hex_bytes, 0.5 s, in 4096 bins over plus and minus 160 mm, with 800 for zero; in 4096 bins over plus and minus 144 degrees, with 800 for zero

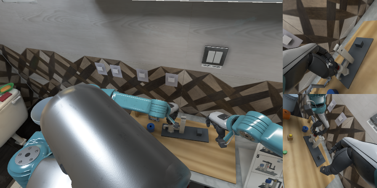R 236 626 343, 0 100 0, -26 0 97, 36, tips 15 12 124, 15 82 126, 7 43 74. L 87 716 475, 0 100 0, -57 0 -82, 23, tips 15 -26 124, 24 -64 126, 6 -64 125. Base. Camera 848, -7 73 68, 100 9 0

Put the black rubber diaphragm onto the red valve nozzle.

800800800800800800A068008008008008008008008008008037FE83B805809800E90800800800800800800800800800800800800
